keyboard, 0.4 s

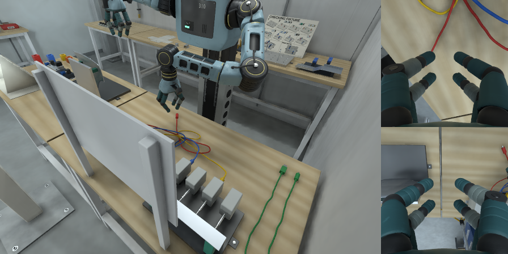R -302 212 896, 0 100 0, 80 0 -60, 29, tips 19 -23 131, 19 22 131, -19 23 131, -19 -23 131. L -76 462 700, 0 100 0, -86 0 -51, 25, tips 18 21 131, 19 -21 131, -19 -21 131, -19 21 131. Base. Camera 1360, 1 64 77, 100 -2 0

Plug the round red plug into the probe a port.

L> d14 f17 w15 e16
